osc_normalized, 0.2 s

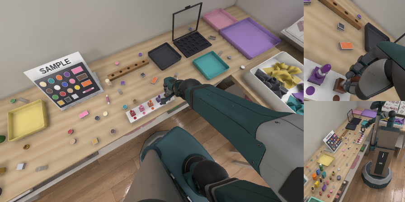R 202 367 76, -3 -4 -100, 41 91 -5, 7, tips 15 34 124, 21 54 125, 5 57 125. Base. Head 52 69. Camera -25 217 606, 23 28 -93, 78 -62 0

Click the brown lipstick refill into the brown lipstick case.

[0.002, 0.005, -0.018, 0.000, 0.000, 0.000, 1.00, 0.000, 0.000, 0.000, 0.000, 0.000, 0.000, 0.000, 0.000, 0.000, 0.000, 0.000, 0.000, 0.000, 0.000]
